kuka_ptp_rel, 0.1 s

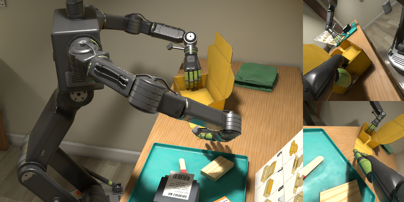R joints 93 62 -125 72 -34 61 79, 459 -377 866, 0 1 -100, 8 100 1, 28, tips 56 104 74, 26 140 101, 4 154 102, -18 145 97, -40 123 85. L joints 65 39 -77 67 123 -70 -91, 507 153 868, 1 -20 -98, 24 95 -19, 3, tips 16 -38 123, 22 -59 126, 4 -55 125, -13 -52 120, -27 -52 109. Torso joints 446. Base. Camera 67 -1422 1732, 14 85 -50, 98 -17 -2

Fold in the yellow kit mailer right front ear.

R: PTP_REL {A1 -0.13, A2 0.53, A3 0.09, A4 1.42, A5 -1.58, A6 -1.18, A7 1.45}
L: PTP_REL {A1 -0.39, A2 -0.05, A3 0.67, A4 -0.89, A5 1.11, A6 -0.71, A7 -1.05}
L: GRIP(0.0)
L: SET_index({index_x -0.4, index_y 1.6, index_z -0.7})
L: SET_middle({middle_x 0.4, middle_y 1.3, middle_z -0.6})
SET_torso({t1 -1.4})
